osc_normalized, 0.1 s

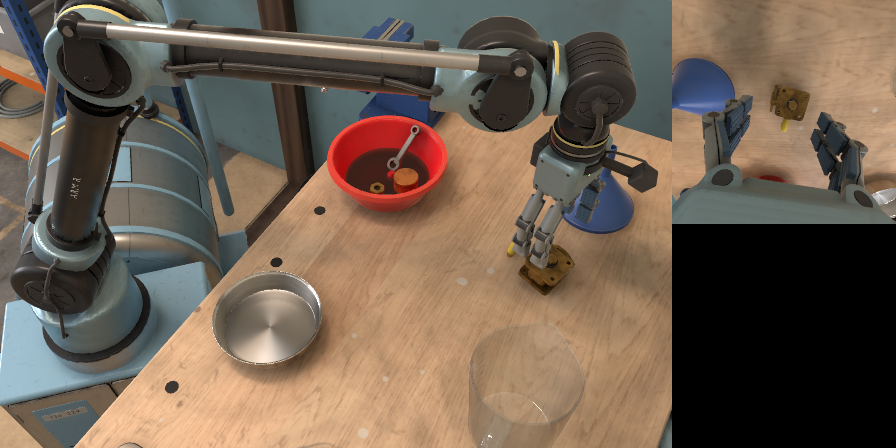R 520 721 972, 0 0 -100, 53 -85 0, 93. Camera 1053 351 1701, -65 9 -76, 22 97 -7

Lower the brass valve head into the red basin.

[0.022, -0.013, -0.048, 0.000, 0.000, 0.000, -0.55]
